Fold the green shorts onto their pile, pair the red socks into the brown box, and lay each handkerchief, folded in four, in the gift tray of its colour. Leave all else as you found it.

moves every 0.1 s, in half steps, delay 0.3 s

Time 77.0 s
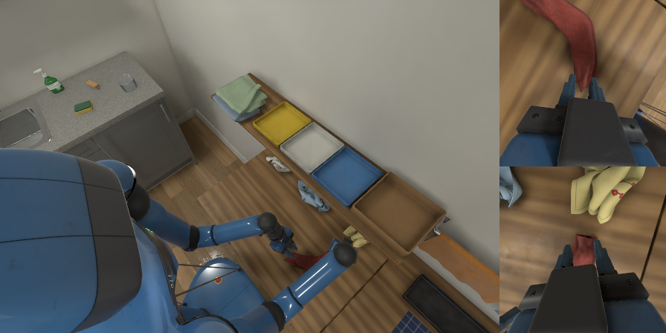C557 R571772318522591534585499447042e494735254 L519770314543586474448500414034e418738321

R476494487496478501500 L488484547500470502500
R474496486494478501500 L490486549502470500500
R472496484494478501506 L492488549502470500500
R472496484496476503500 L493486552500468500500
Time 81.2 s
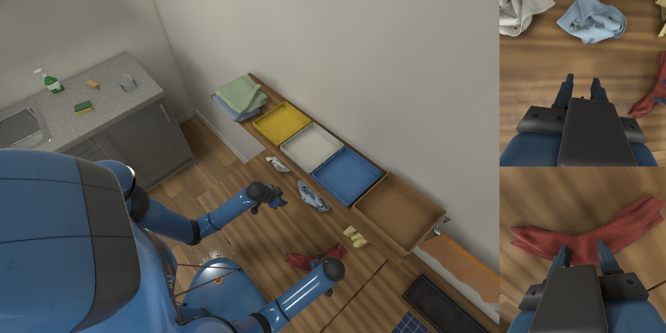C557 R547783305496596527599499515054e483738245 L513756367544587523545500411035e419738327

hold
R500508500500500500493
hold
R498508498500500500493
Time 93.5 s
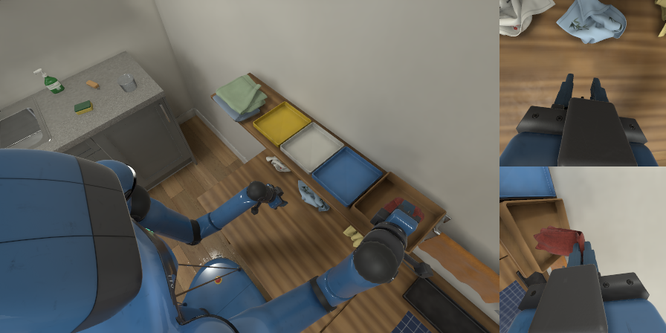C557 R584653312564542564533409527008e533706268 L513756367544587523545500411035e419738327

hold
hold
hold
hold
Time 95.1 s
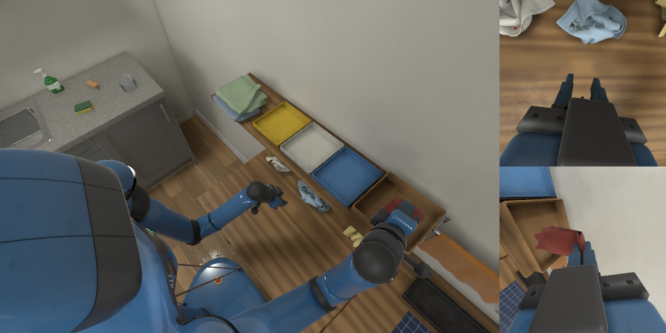C557 R584652312564542564532409527008e533706268 L513756367544587523545500411035e419738327

R527502522497502504500
R531502526496502503500
R533502528496502503500
R535502529496502503500
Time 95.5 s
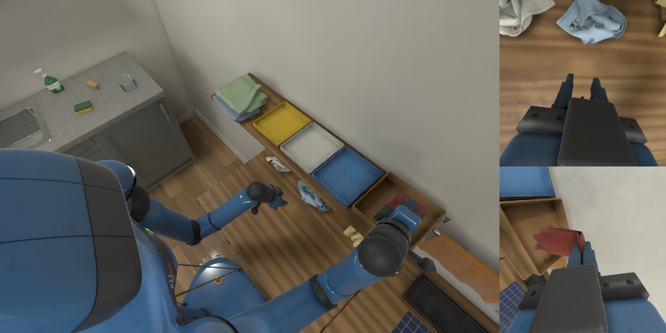C557 R587653315564544563534410528008e533705269 L513756367544587523545500411035e419738327

R535504529496502503500
R535504529497502504500
R535504529497502504500
R535506529495502505500
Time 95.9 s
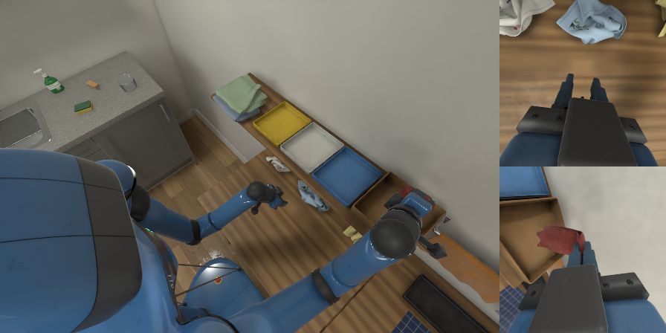C557 R595654321563549560538413531008e534701272 L513756367544587523545500411035e419738327

R533506528493502505500
R533508526494504503500
R533510526496504503500
R531514526496502503500
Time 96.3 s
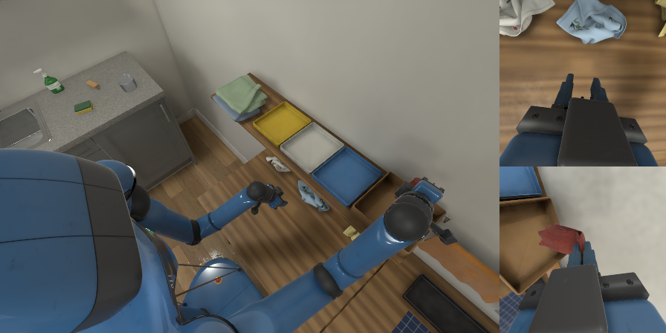C557 R603655328562553558542415533008e536696276 L513756367544587523545500411035e419738327

R531516526496504503500
R529524522494504503500
R524530517493504505500
R513538510493502507500
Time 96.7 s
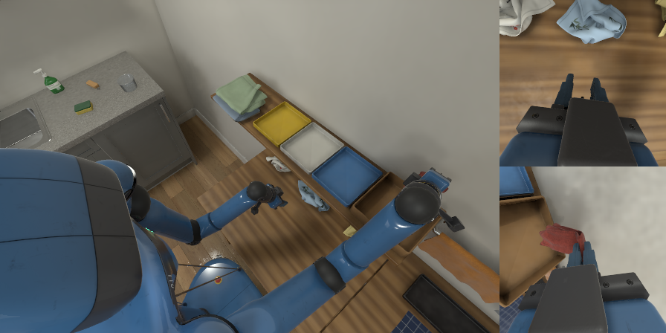C557 R610658334562557554545418536008e537692279 L513756367544587523545500411035e419738327

R504544503493500507500
R498548498493500507500
R495548495493500507500
R489546491493500509500
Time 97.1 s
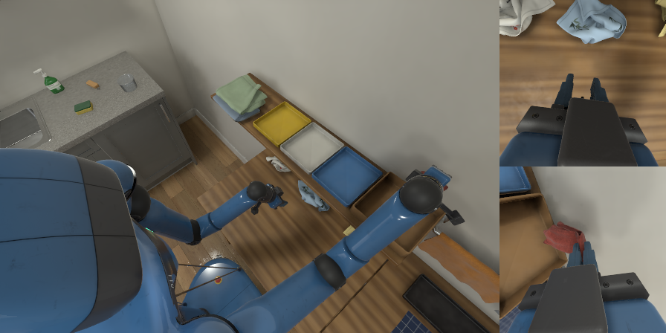C557 R615666337560563549549422539008e537690281 L513756367544587523545500411035e419738327

R482542486493500509500
R476534481493500509500
R473532478493500509500
R471530476493500507500
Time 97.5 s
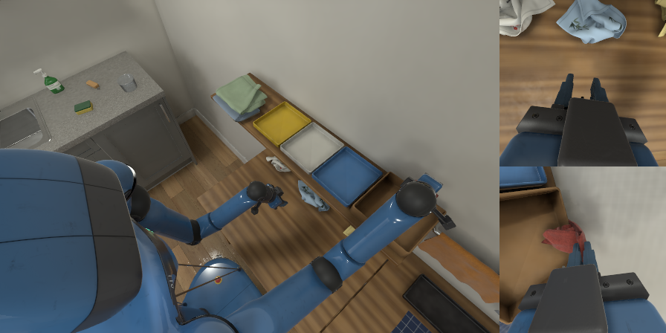C557 R613676336556569546554428543008e535694280 L513756367544587523545500411035e419738327

R469530474493500507500
R471528476493500509500
R471530476493500509500
R471532476493500509500
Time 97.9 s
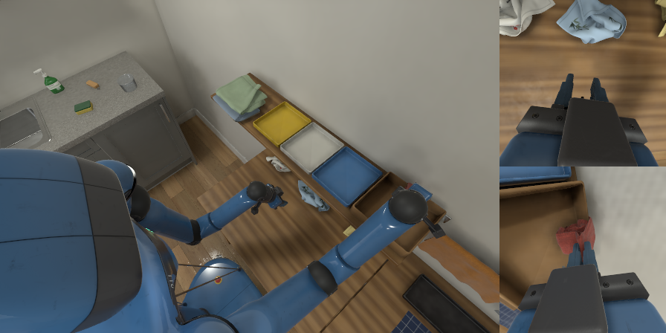C557 R607683331552575542558433547008e533699278 L513756367544587523545500411035e419738327

R471532476493500509500
R473528478493500507500
R474526481493500507500
R480520485495500505500
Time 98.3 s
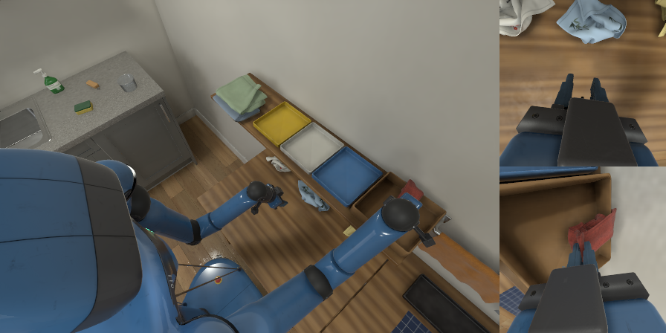C557 R601690326547580538562440550008e530704276 L513756367544587523545500411035e419738327

R485514490497500504500
R493506495
R498500498500500502500
hold
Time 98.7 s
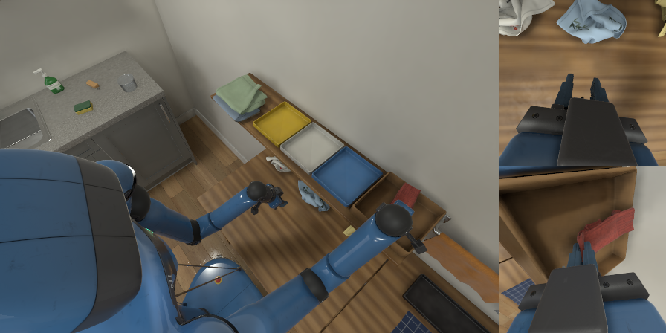C557 R596696322543583535565445552008e527708274 L513756367544587523545500411035e419738327

hold
R498500500
R496500497500500498500
R495498495
R493496495502500498500
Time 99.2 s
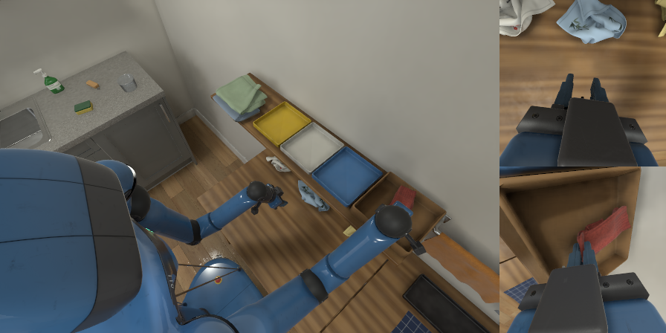C557 R595696321542584534565445552008e527708273 L513756367544587523545500411035e419738327

R491496493503500496500
R489498491503500496500
R491498493
R493498495502500498500
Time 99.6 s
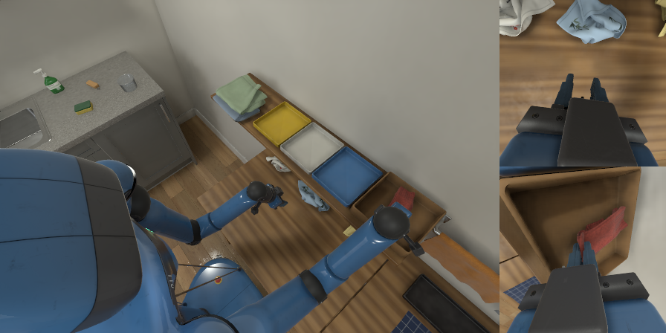C557 R594696321543583535565444552008e526709273 L513756367544587523545500411035e419738327

R495498495
hold
R498498500500500498500
R500496500500500498508
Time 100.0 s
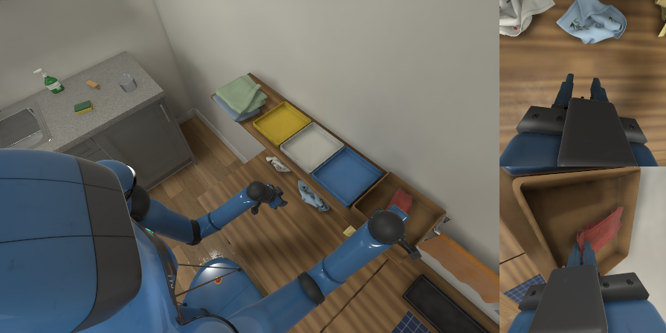C557 R592695319545581537563442551008e525711272 L513756367544587523545500411035e419738327

R502494500
R502494502502500498516
R502494502
hold
